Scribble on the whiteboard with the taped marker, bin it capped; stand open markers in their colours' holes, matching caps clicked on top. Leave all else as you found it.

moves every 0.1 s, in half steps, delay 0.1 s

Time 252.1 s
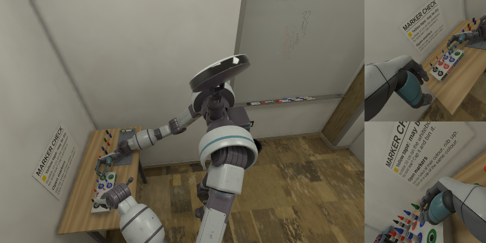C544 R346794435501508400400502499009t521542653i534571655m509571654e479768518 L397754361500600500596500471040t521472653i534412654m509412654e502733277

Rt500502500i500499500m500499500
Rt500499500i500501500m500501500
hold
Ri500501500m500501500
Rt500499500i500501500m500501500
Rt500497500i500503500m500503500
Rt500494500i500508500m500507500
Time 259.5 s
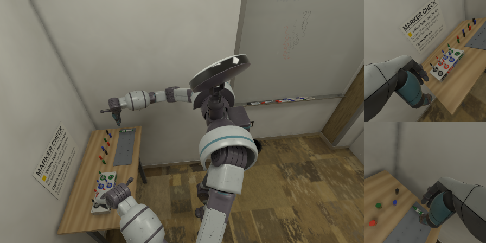C544 R356779547500599485474515595030t521532654i534583655m509583654e473726563 L397754361500600500596500471040t521472653i534412654m509412654e502733277

R518540547523522498500
R509538522516516498500
R502530506511510500500
R499516498
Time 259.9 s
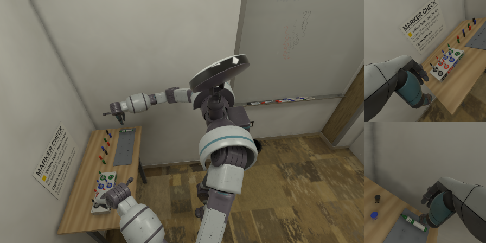C544 R359786555500600498488502599030t521532654i534583655m509583654e473728563 L397754361500600500596500471040t521472653i534412654m509412654e502733277

R499504498502500499500
hold
hold
R499530487500502500500t501503499i500498499
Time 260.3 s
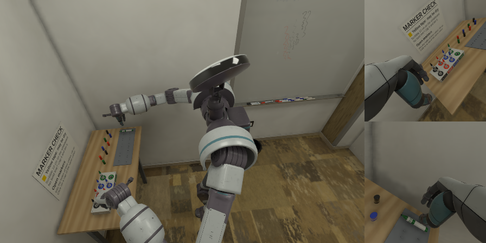C544 R359787555500600500488500599030t521532654i534583655m509583654e473729562 L397754361500600500596500471040t521472653i534412654m509412654e502733277

R498558477500504500500m500498500
R499574475500504500500t500502500i500499500
R496570480500504500500e492524473
R500562489
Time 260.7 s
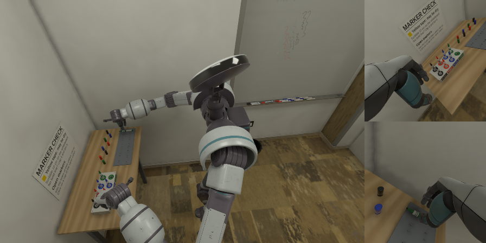C544 R358799551500600500491500600026t521535653i534581655m509581654e472734557 L397754361500600500596500471040t521472653i534412654m509412654e502733277

R500550496
R503536501
R500522500
R500510500
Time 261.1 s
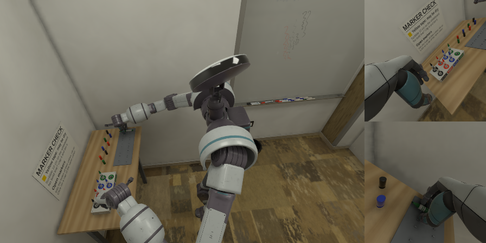C544 R358809550500600499492501600026t521535653i534581655m509581654e471737553 L397754361500600500596500471040t521472653i534412654m509412654e502733277

Rt501500500
hold
hold
Rt501502500i500497500m500498500
Rt501505500i500494500m500495500
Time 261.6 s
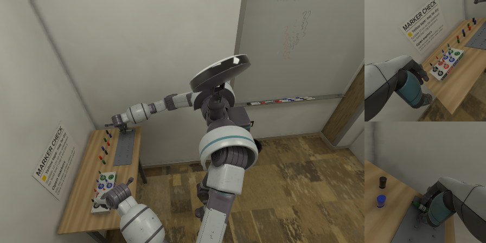C544 R358809550500600499492501600025t521535653i534581655m509581654e471737553 L397754361500600500596500471040t521472653i534412654m509412654e502733277

hold
Rt500506500i499493500m500495500
Rt500505500i499499500m500501500
Rt500505500
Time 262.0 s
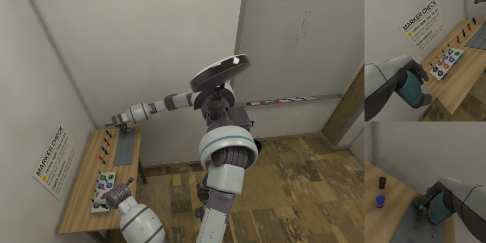C544 R358809550500600500492500600017t521540654i534577656m509577655e471737553 L397754361500600500596500471040t521472653i534412654m509412654e502733277

Rt500505500i500501499
Rt500506500
Rt500506499
Rt500507500
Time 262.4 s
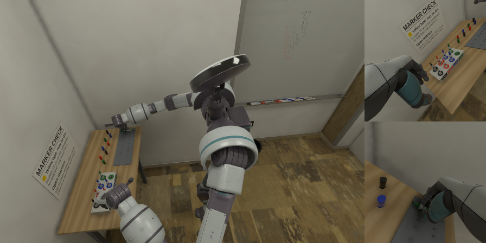C544 R358809550500600499492501600015t521544654i534579655m509579655e471737553 L397754360500600500596500471040t521472653i534412654m509412654e502733277

Rt500507499
R501508502
R501508504t501506498i499496499m500496499
R500506504t501512495i499493498m499493497
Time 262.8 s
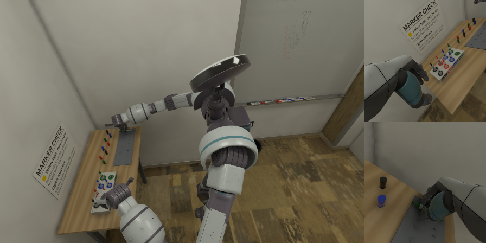C544 R358809550500600499492501600012t521547654i534579655m509580655e471737553 L397754361500600500596500471040t521472653i534412654m509412654e502733277

R500506504t502517493i498490497m499491496
Rm499492497
Ri499492498
Rm500493498
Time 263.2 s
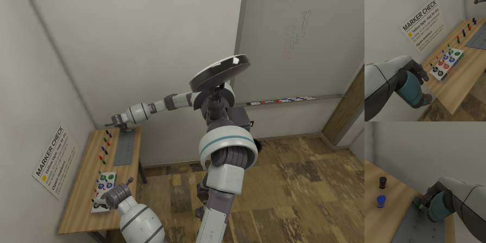C544 R358809550500600499492501600009t521548653i533577654m509577654e471737553 L397754361500600500596500471040t521472653i534412654m509412654e502733277

R501502502
R501498502
R501492502
R501486502
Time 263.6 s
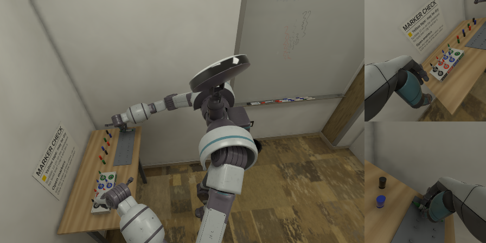C544 R358809550500600499492501600009t521548653i534578655m509578654e471737553 L397754361500600500596500471040t521472653i534412654m509412654e502733277

R502480499
R502478499
R499484498
hold
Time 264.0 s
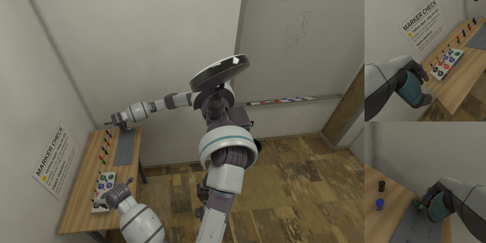C544 R358804550500600500492500600009t521548653i534578655m509578655e471736555 L397754361500600500596500471040t521472653i534412654m509412654e502733277

hold
R501502502
hold
hold
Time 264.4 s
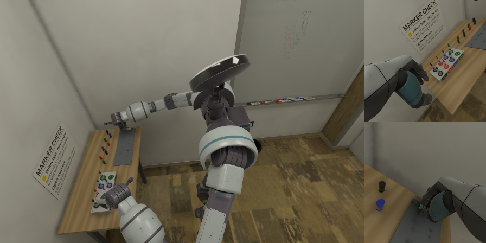C544 R358804550500600500492500600009t521548653i534578655m509578655e471736555 L397754361500600500596500471040t521472653i534412654m509412654e502733277

hold
hold
R501502502
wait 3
R500476500496498501500t501514495
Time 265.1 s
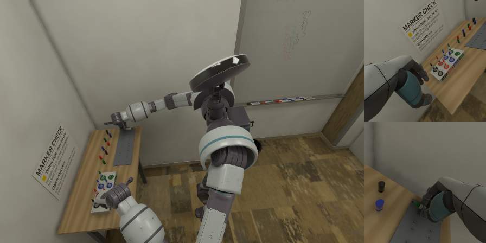C544 R358804551500600500492500600009t521548653i534578655m509578655e471736555 L397754361500600500596500471040t521472653i534412654m509412654e502733277

R501454502490492502500t501512496i499493498m499494497e514476529
R501436504481486505500t501511497i499494498m499495498e526466544
R504432499472482506500t501510497e534468549
R503432486469478508500t501510497i499495498m500496498
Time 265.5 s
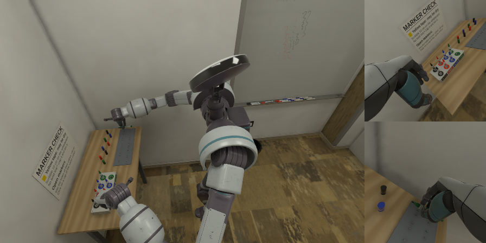C544 R358795550498600492486507599010t521547653i534577655m509578654e474732560 L397754361500600500596500471040t521472653i534412654m509412654e502733277

R501442470469478510500t501509497
R498452451468478511500i500496499
R502468439468478511500m500496499
R502480433470478512500
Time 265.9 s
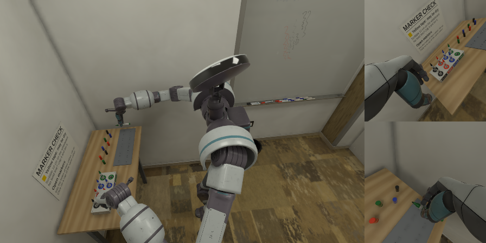C544 R359783543495595470469527591010t521547653i534577654m509578654e481728568 L397754361500600500596500471040t521472653i534412654m509412654e502733277

R502488428469478514500t501508498i499496499
R501494425469478514500e526512505
R501498425469480514500e522514502
R500498423470480516500
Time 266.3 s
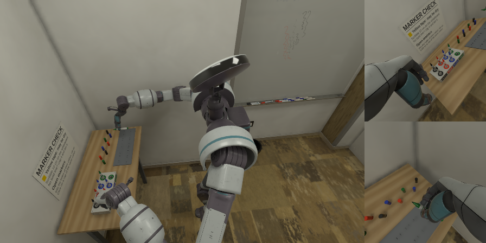C544 R359779527493586449452542577010t521547653i534577654m509578654e486730569 L397754361500600500596500471040t521472653i534412654m509412654e502733277

R501502420471480518500
R502500418471480518500
R502500418471480520500
R500500418472482522500
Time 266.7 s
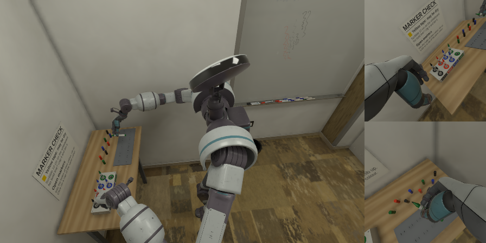C544 R359778509493572431436549559010t521547653i534577654m509578654e490735568 L397754361500600500596500471040t521472653i534412654m509412654e502733277

R501502416470482522500
R501500414470484522500
R503500413472484522500
R503500413473484524500
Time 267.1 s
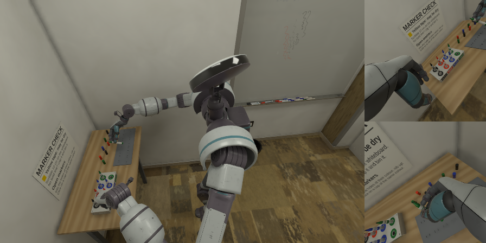C544 R360777491493556417422548539010t521547653i534577654m509578654e494744563 L397754361500600500596500471040t521472653i534412654m509412654e502733277

R502502411473486525500
R501502409473488525500
R501502409473488525500
R500500412474488527500
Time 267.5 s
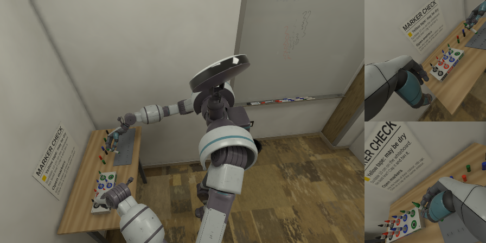C544 R360776471495538408410539521010t521547653i534577654m509578654e496754554 L397754361500600500596500471040t521472653i534412654m509412654e502733277

R500502412474490527500
R501504409474490527500
R501510409475492529500
R501520414475492529500
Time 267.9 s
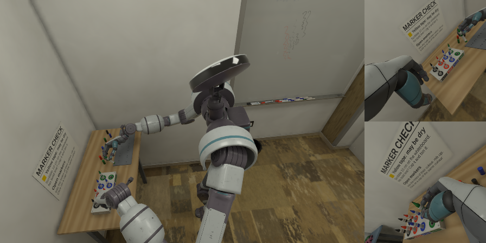C544 R361775452497519402403522507010t521547653i534577654m509578654e497767538 L397754361500600500596500471040t521472653i534412654m509412654e502733277

R502536424476492527500
R501540452481496523500
R500536483487498516500
R501522497
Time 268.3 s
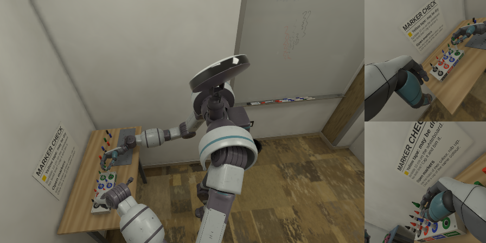C544 R361781436500503400400503500010t521547653i534577654m509578654e498779513 L397754361500600500596500471040t521472653i534412654m509412654e502733277

hold
hold
hold
R502500499501500497500
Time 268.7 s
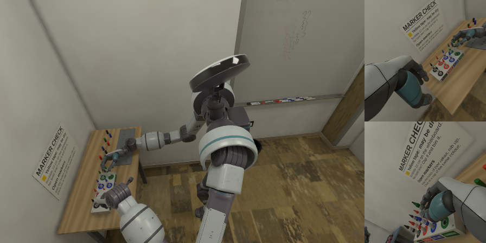C544 R361783436501500400400500499010t521547653i534577654m509578654e499781508 L397754361500600500596500471040t521472653i534412654m509412654e502733277

R504500500502500495500
R504504500
R503510501
R500510500
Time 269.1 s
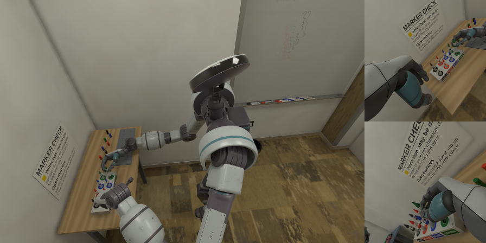C544 R362784436501501400400502499010t521547653i534577654m509578654e499780510 L397754361500600500596500471040t521472653i534412654m509412654e502733277

R499506498
R499502498
hold
hold
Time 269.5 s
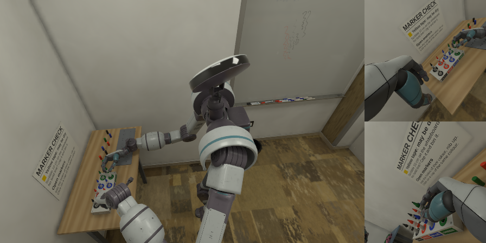C544 R362785436501501400400502499010t521547653i534577654m509578654e499780509 L397754361500600500596500471040t521472653i534412654m509412654e502733277

R501502502
R501506502
R500508500
R500510500
R500516500
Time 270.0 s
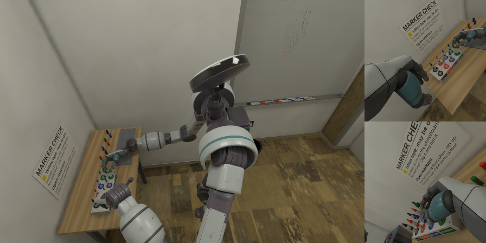C544 R362786436501501400400502499010t521547653i534577654m509578654e499781509 L397754361500600500596500471040t521472653i534412654m509412654e502733277

R500524500
R500524500506500500500
R500522500514500499500
R500516500515500500500
